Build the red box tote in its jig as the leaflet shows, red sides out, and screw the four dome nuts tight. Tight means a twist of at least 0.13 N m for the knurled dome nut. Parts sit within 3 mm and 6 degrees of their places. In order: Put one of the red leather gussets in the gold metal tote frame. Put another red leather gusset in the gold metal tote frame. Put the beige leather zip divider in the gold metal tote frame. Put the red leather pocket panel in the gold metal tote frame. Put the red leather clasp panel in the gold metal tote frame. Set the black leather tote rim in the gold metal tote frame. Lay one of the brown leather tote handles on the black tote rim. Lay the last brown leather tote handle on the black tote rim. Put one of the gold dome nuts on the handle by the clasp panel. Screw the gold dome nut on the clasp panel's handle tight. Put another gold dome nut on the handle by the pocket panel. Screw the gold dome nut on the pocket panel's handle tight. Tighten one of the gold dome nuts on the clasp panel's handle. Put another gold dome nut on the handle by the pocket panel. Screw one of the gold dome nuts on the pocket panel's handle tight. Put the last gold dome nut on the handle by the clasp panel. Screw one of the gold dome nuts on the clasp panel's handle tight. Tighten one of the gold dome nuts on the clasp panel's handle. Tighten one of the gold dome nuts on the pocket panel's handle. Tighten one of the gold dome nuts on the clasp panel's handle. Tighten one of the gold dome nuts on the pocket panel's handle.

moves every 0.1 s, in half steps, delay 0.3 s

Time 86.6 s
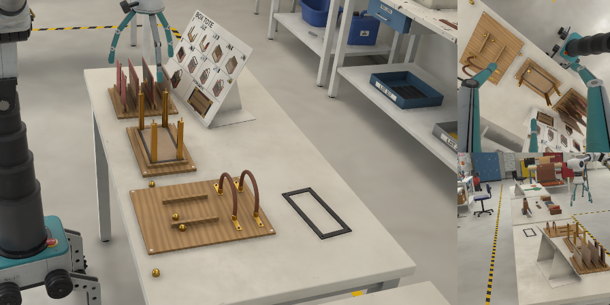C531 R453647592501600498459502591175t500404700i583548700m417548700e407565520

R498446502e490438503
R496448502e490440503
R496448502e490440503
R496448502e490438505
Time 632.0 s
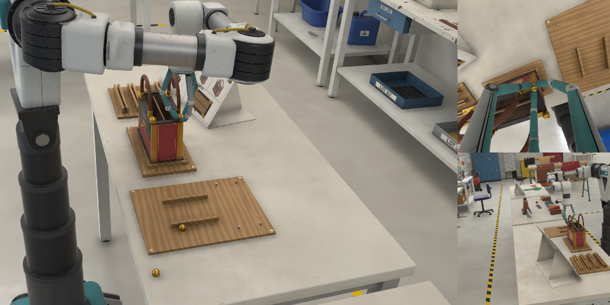C531 R482688597501600503441503419011t500489697i512504698m490506698e515605518

hold
Ri457488479m534475480
hold
R498498500500508500500
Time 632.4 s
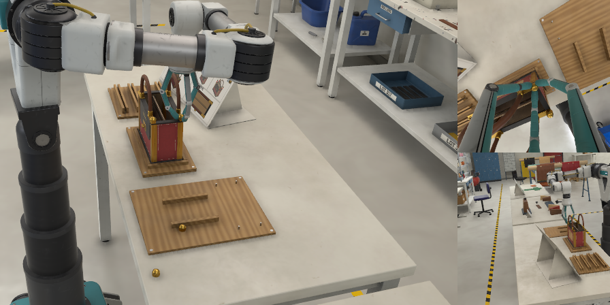C531 R482688597501600503434503425011t500490697i513503698m492507698e515606517

R498498500500520500500t500526489i456489479m535475479
R498498500500526500500
hold
Ri455491479m534473479
hold
Ri455492479m533472479
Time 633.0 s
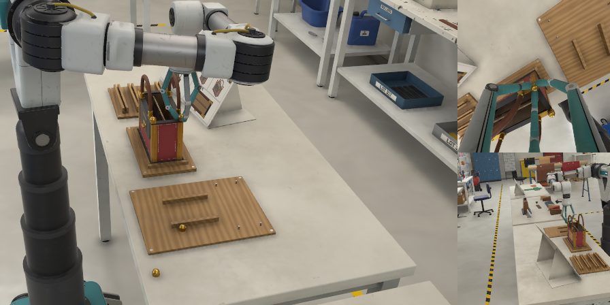C531 R482688597501600503429503430011t500490697i513503698m492508698e515606517

Ri454492478m533471478
R496498500500504498500
R494498500500516498500e500494502
R494498502500526500500i454494478m532470479
R494498502500524500500
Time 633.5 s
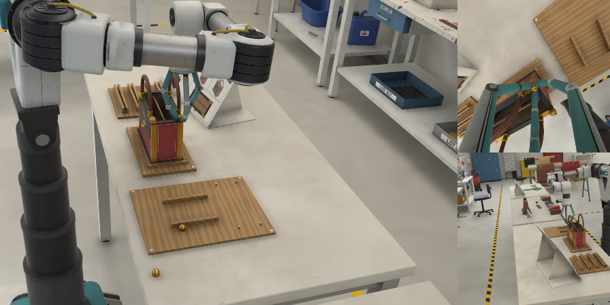C531 R482688597501600503426503433011t500490697i513503698m491508698e515606517

hold
Rt501525489i454496478m532468478
Ri456491479
hold
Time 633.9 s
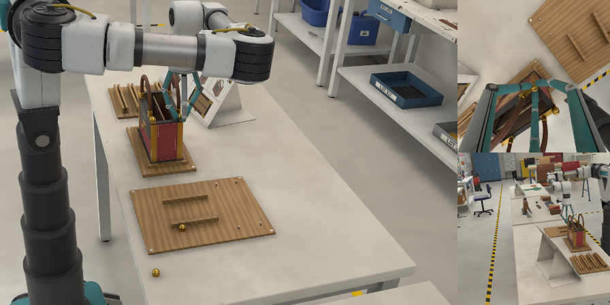C531 R482688596502600502419503442011t500489697i512503698m491509698e515605518

hold
Rt500508497i501495500m511496495
Rt500491503i534502513m493515505
Rt500485504i539506513m488518506
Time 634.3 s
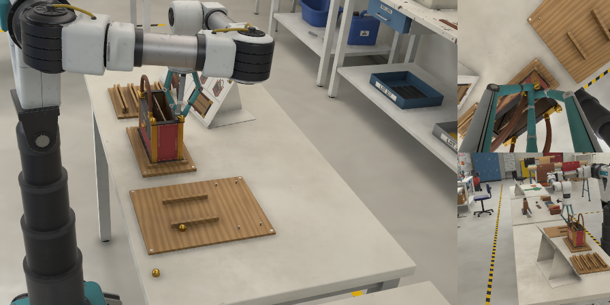C531 R481688597502600503418503443012t500495695i478507687m495493694e515605518

Rt500487504i528505508m487513505
Ri518505505m493508502
Ri508498501
Rt500499500i504497500m500503500
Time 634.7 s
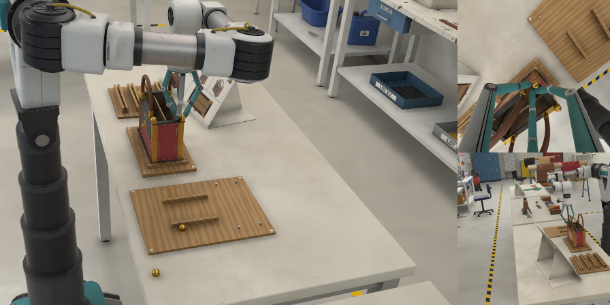C531 R481688597502600503418503443016t500483698i502511696m487506698e515605518

hold
hold
hold
hold
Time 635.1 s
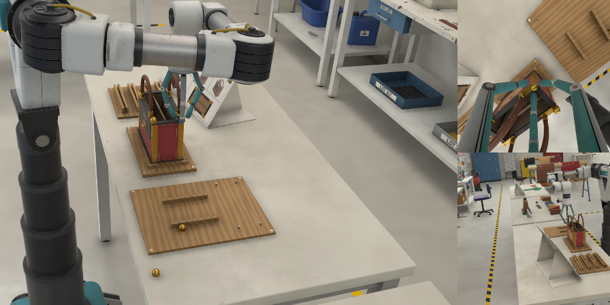C531 R482688596502600503418503443028t500480699i517511699m482510700e515605517

R498496500500488500500
R500496500500470500500
R500496500500436500500
R500496500500414500500
R498498502500426500500
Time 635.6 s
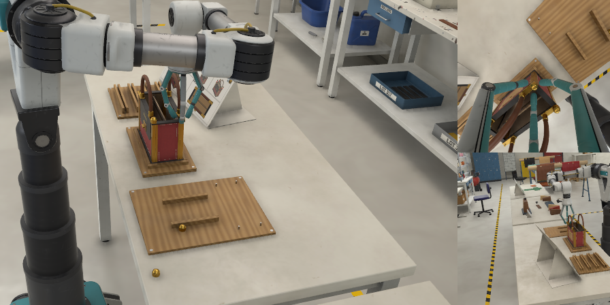C531 R481688596502600502419503442029t500479699i518510699m482510700e515605518

hold
hold
hold
hold
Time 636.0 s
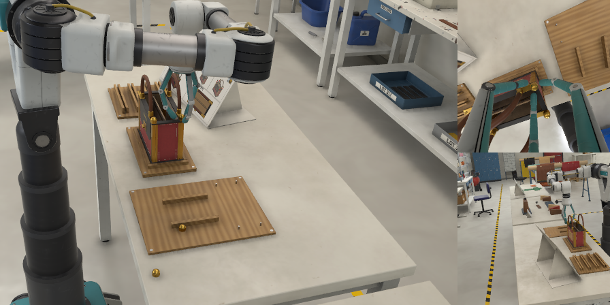C531 R482688597501600503446503416029t500479699i518510699m482510700e515605517

hold
Rm501500500
R498500498t500504499i494497498m506497498
Rt500502500i498499500m502499500
Rt500507500i497498500m504498500
R496498500500502498500t500503501i498499501m502498501
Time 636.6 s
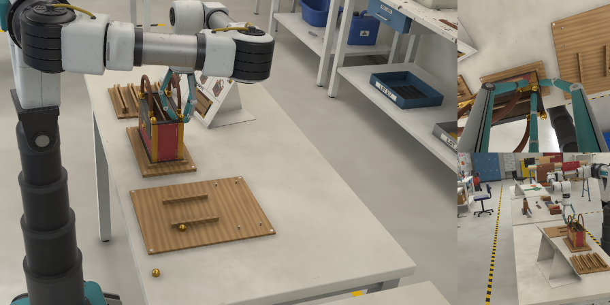C531 R482688598500600503452503412028t500479699i518510699m483510699e515605518

Rt500504500m503498500
Rt500504500i496498500m504498500
R498498500500502500500i496498500m503498500
Rt500503499i496498499m504498499
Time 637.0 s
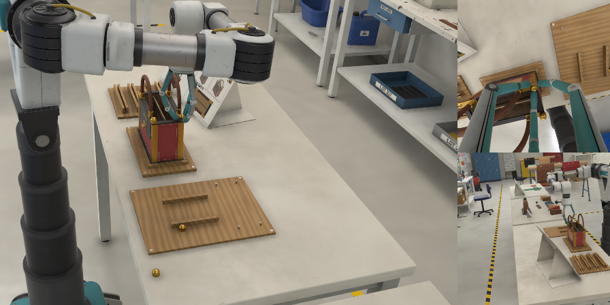C531 R482688597501600503452503412018t500485700i514508699m487507699e515605517

Rt500507497i491495496m509495496
Rt500506497
hold
hold
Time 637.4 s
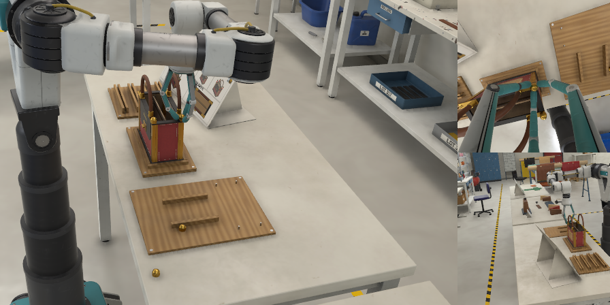C531 R482688597501600503451503413014t500487699i512507699m489507700e515605517

hold
Rt500511496i486493494m515492493
Rt500519493i476487489m525486488
Rt500521492i473486488m528485487
Ri474486488m528485487
Rt500523490i470484485m532483483
Rt500526489i467482483m536481481
Rt500529487i463480480m539479478
hold
Rm540479477
Ri464481480
R494496500
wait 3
R496496502500516500500
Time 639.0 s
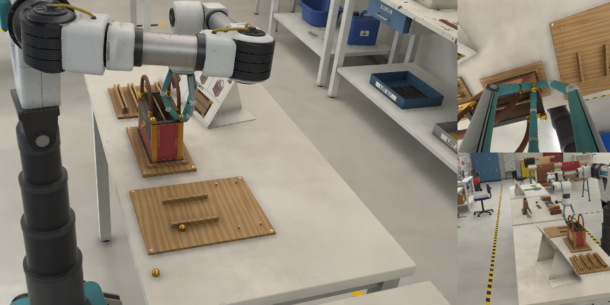C531 R483688597501600503451503413011t500489698i511505698m489506699e515605517

R496496502500530500500
R496496502500528500500i463482480
R496496502500518500500
Rt500520492i468489486m530481484
Rt500517494i471491488m527482486
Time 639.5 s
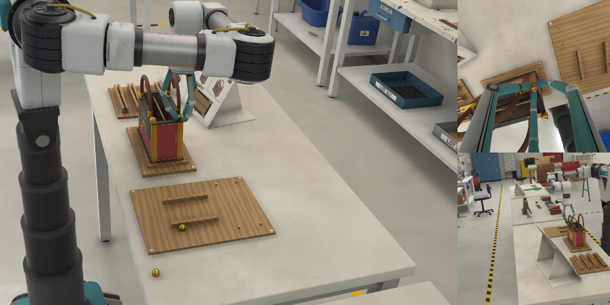C531 R482688597501600503445503417011t500490698i511505698m489506699e515605517

Ri470492487
Rt500519493i468490486m529481485
R498496502500508500500t500524490i462487481m534478480
R498496502500522500500t500527488i458485478m538475477
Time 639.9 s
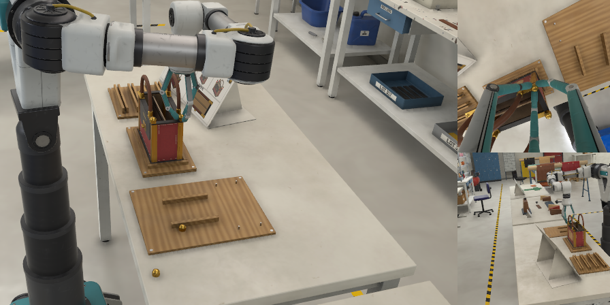C531 R482688597501600503439503421011t500490698i512505699m490507698e515605517

R498496502500528500500
R498496502500524500500i458486478m537474477
Rt500525489i457487478
hold
Ri456489478m536471476
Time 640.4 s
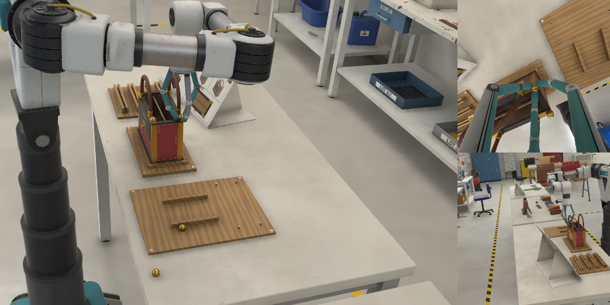C531 R482688597501600503432503426010t500491697i513504699m491508698e515605517

hold
hold
Ri455490478m536470476
hold
R500494500
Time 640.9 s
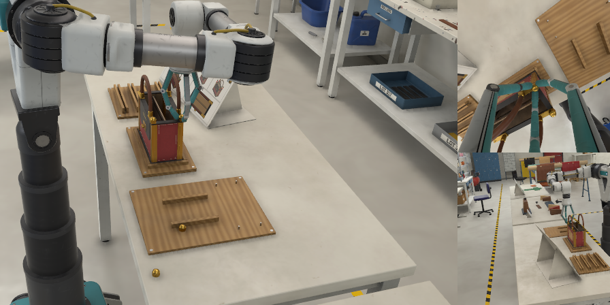C531 R482688597501600503428503430011t500491697i513504699m491509698e515606517

Rt500524490i455491478m536470476
hold
Ri455492478m535470477
hold
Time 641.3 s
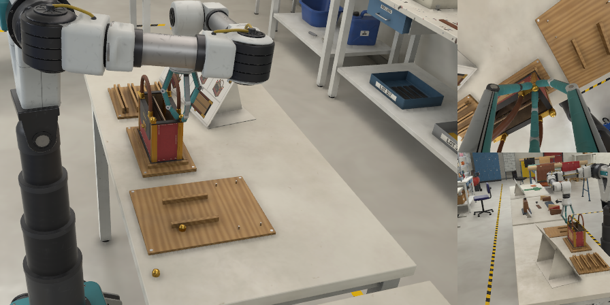C531 R482688597501600503428503430010t500491697i513504699m491508698e515606517

hold
R498496502500516500500
R498496502500528500500i454492477m535470477
R498496502500528500500
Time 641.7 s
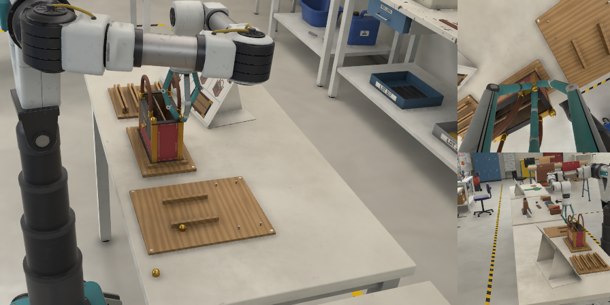C531 R482688597501600503429503430011t500490697i512505699m490508698e515606517

hold
Ri454494478m534468477
R496496504500504500500
Rt500523491i456496479m535467476
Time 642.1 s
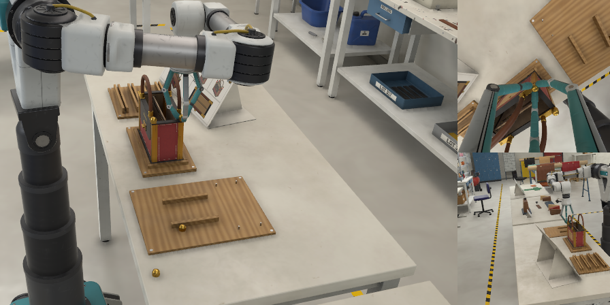C531 R483688596502600503421503439011t500490697i512504698m490509699e515606517

hold
hold
hold
Rt500516494i465501485m527470482
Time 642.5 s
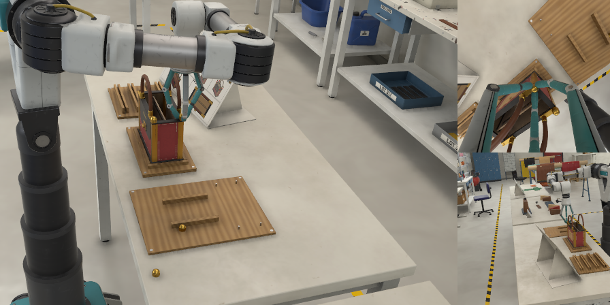C531 R483688597501600502420503440010t500491697i510504698m489509699e515606517

Rt500511497i473502490m520473487
Rt500507498i479503493m516477490
Rt500507498i493492497m513483492
Rt500509497i507488502m511501498
Rt500505499i512492504m505507501
R500500496i511493504
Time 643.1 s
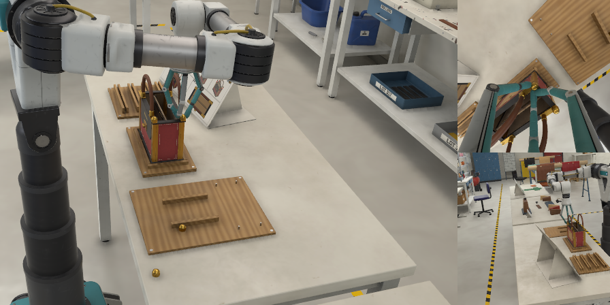C531 R482688597501600503420503441008t500490698i491511692m493497696e515606518

Rt500505499
Rt500504499i511493504m503506501
Rt500502500i512494504m501506502
Ri513494504m500507502
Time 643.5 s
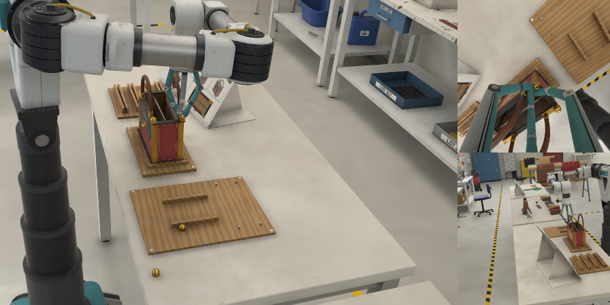C531 R482688597501600503419503441005t500492698i492508693m496495695e515606518

R500502496t500501500i513495504m499507502
R500496496t500501500e500490500
R500488496i513495504m498507502
R500482496t500501500
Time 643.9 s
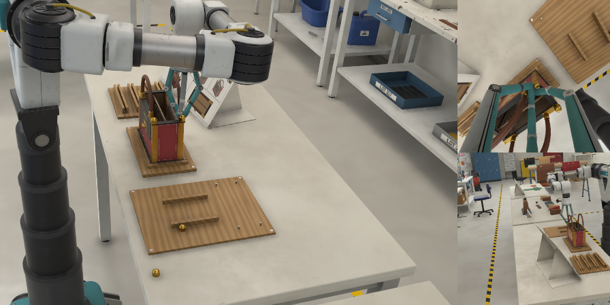C531 R482687597501600503419503441003t500492699i493509694m496496696e515606517

R500478496t500501500i511496503m499505502
R502482496t500498500i510500502m497505501
R502486498t500492500i513501502m492507501
Rt500488500i512502501m489507500
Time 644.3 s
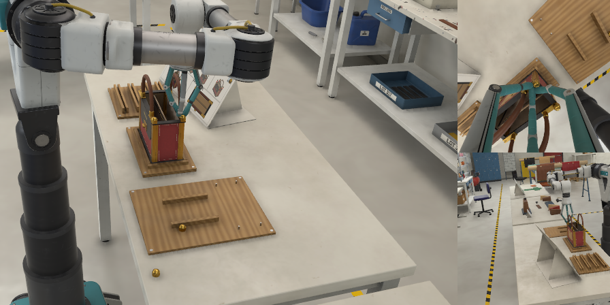C531 R482686597501600503419503441003t500491699i498509696m494500698e515604517

R496496502i510502501m491506501
hold
hold
hold
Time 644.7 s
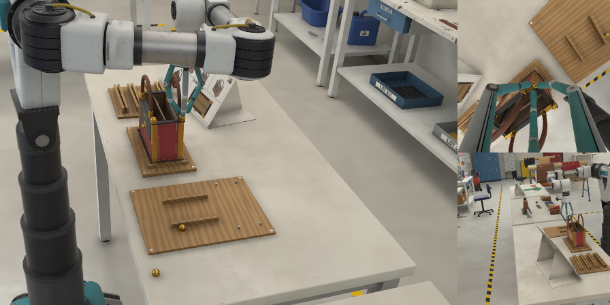C531 R483684596501600503419503441018t500484699i512509699m487507699e516603517

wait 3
R496500500
hold
hold
R496502500500490502500
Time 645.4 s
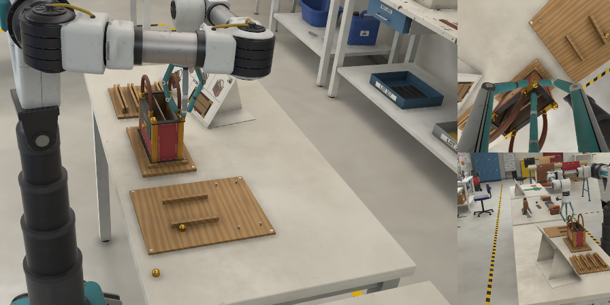C531 R482684597501600503419503441028t500480699i518510700m482510700e516603517

R498504500502476504500
R498506500502466506500
R498508498504462506500
R498508498505460508500
R498508498504462506500
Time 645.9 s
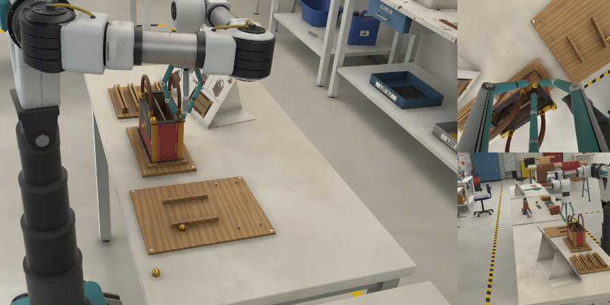C531 R482685597500600503424502435028t500480699i518510700m482510700e516603517

R498508500502472506500
R498510500
R496512502
R496512500
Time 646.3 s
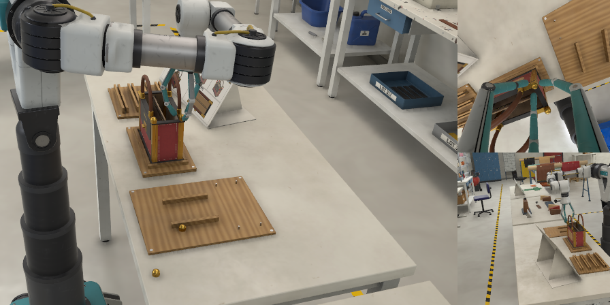C531 R482686597495600505440501420028t500480699i518510700m482510700e516605514

hold
hold
hold
hold
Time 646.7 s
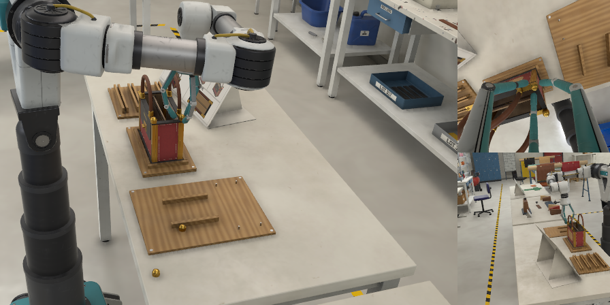C531 R482688597494600505443500418028t500480699i518510700m482510700e516607514

R498500502i499500500m501499500
R498500502500502498500t500504499i494497498m506496498
Rt500501501i498499500m502498500
R498500500t500506500i496498500m504498500
R498498500500502500500t500503501i498498501m503499501
Rt500505500i497498500m504498500
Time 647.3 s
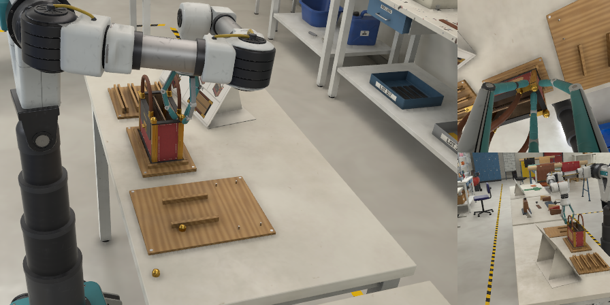C531 R482689597494600505442501418022t500482699i515509699m485508699e516607514

Rt500505500i496497500m504498500
R496500500500502500500t500503499i497497499m503498499
Rt500508497i491494497m509495497
Rt500512495i485491494m514492494
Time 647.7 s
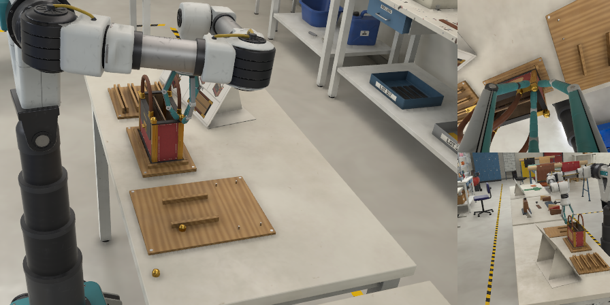C531 R482689597494600505442501419018t500484700i514509700m488507700e516607514

Rt500513495i485491494m515492494
Rt500513496
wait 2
Rt500511497
hold
Rt500513496i483490493m517490493
R498500502t500521492i471485487m527484487
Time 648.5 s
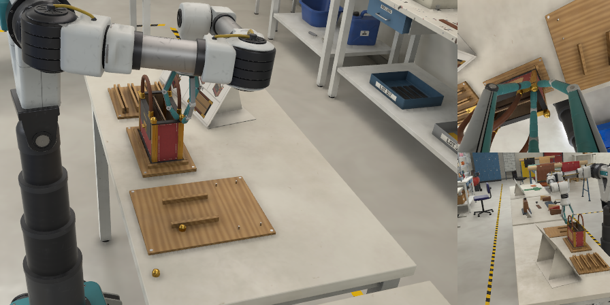C531 R482689597494600505441501419016t500486699i514508700m488507699e516607514

R498500502498504500500t500528487i463480480m536480480
R496500502498528500500i463481481
R494500502496556500500t500523490i469484484m532482483
R492500503494578502500m532480483
R492500503494584502500
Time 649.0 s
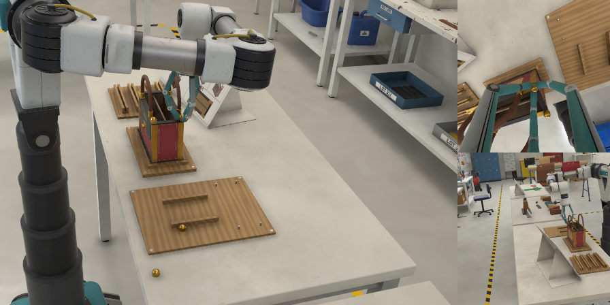C531 R483689597494600505440501420006t500491697i508503698m491505698e516607514

R494500502496566502500t500519492i469490485m527480484
Rt500518493i468493486m523479486
Rt500517494i468496487m519478488
Rt500516494i469498488m516478489
